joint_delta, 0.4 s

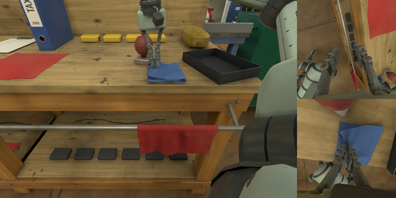R joints 138 68 -124 94 105 -105 66, 483 -444 910, -7 -7 -100, -70 -71 10, 3. L joints 134 26 -116 69 -50 80 -98, 651 103 1047, 25 -24 -94, 66 -67 34, 44. Torso joints 231. Camera 130 -62 1108, 58 -58 -58, -70 -71 0

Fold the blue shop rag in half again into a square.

R499482500489500480501497
